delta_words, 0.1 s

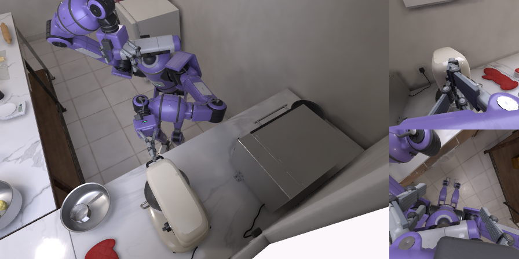R -312 573 745, 1 100 3, -97 0 22, 128. L -157 713 367, 30 16 -94, -95 0 -31, 0. Camera 1969, 1 82 57, 100 -1 0

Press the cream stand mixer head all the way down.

R right 0 L left 1 down 12 away 3 tipaway 0 open 1
